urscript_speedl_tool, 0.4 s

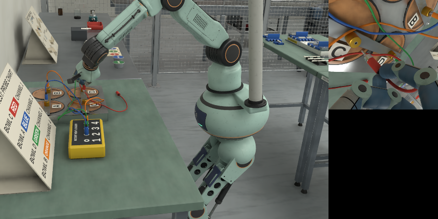R -299 549 1536, -29 71 65, -28 -71 65, 13, tips 0 28 101, 8 -1 142, -7 -2 141. Base. Camera 689, 2 39 92, 100 -5 0

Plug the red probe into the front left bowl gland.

speedl(in_tool([0.000, -0.009, 0.008, 0.00, 0.00, 0.00]), a=5)
rq_move(227)
set_thumb([0.000, 0.000, 0.000])
set_index([0.000, 0.000, 0.000])
set_middle([0.000, 0.000, 0.000])
set_base([0.000, 0.000, 0.000])
